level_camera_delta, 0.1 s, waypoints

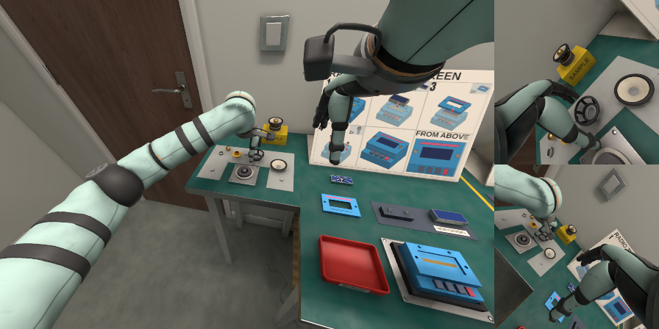R 121 148 223, 0 100 0, 10 0 99, 81, tips 13 -10 103, 18 89 104, 3 89 105. L 14 338 439, 0 100 -1, -27 -1 -96, 73, tips 12 3 104, 20 -82 105, 5 -82 105. Camera 390, -2 67 74, 100 3 0

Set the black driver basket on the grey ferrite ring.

R499500500 L510507517501497500499t500499500i500500500m500500500
